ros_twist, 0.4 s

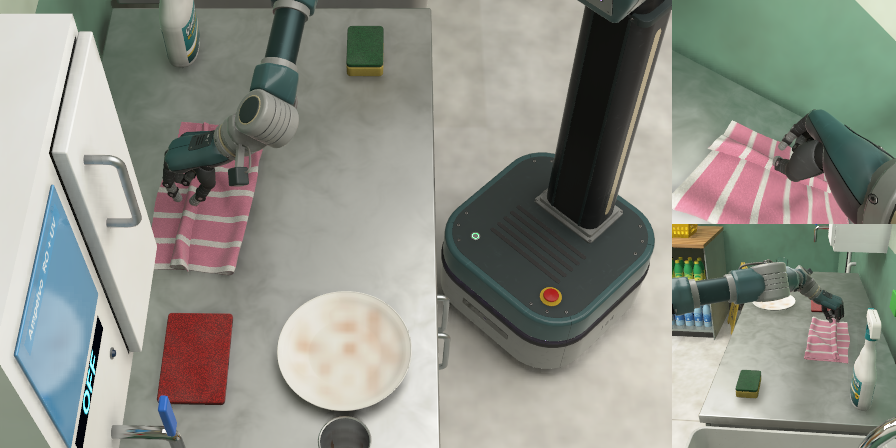R 764 -206 921, 21 -7 -97, 59 -78 19, 3, tips 15 33 124, 16 59 125, 6 44 74, -10 40 66, -21 39 59. Camera 1262 746 2352, -37 -43 -83, -73 68 -3

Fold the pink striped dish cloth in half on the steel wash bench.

twist: {linear: {x: 0.025, y: 0.066, z: -0.077}, angular: {x: 0.20, y: 0.03, z: 0.04}}
gripper: {position: 0.003}
thumb: {thumb_x: 0.000, thumb_y: -0.003, thumb_z: 0.003}
index: {index_x: -0.002, index_y: 0.013, index_z: 0.005}
middle: {middle_x: 0.000, middle_y: 0.000, middle_z: 0.000}
ring: {ring_x: 0.000, ring_y: 0.000, ring_z: 0.000}
little: {little_x: 0.000, little_y: 0.000, little_z: 0.000}
